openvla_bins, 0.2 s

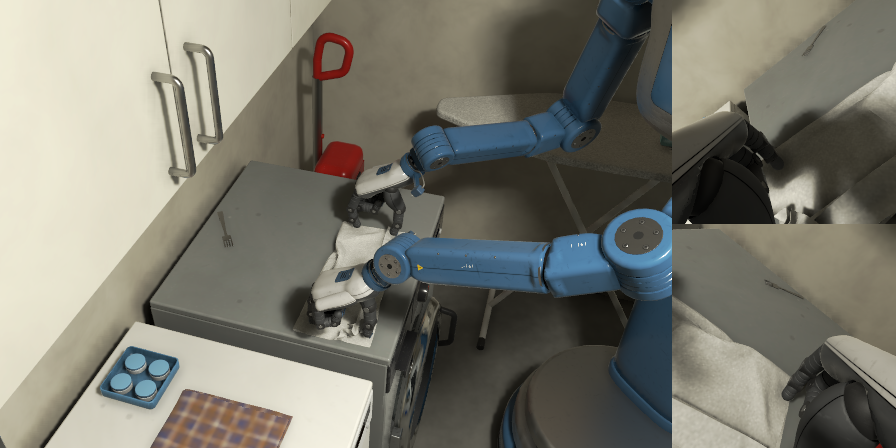R 99 3 1826, 1 76 65, -95 -19 24, 49, tips 21 18 177, 22 115 178, 9 62 106, -14 57 94, -30 55 85. L 9 216 1569, -1 77 64, 95 20 -23, 69, tips 21 -5 177, 21 -128 178, 9 -62 105, -14 -57 94, -30 -56 85. Camera 2044, 0 -77 -64

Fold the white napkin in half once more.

128 129 129 128 128 128 92 128 128 128 128 128 128 128 128 128 128 128 128 128 128 128 128 129 129 128 128 128 129 128 128 128 128 128 128 128 128 128 128 128 128 128 128 128
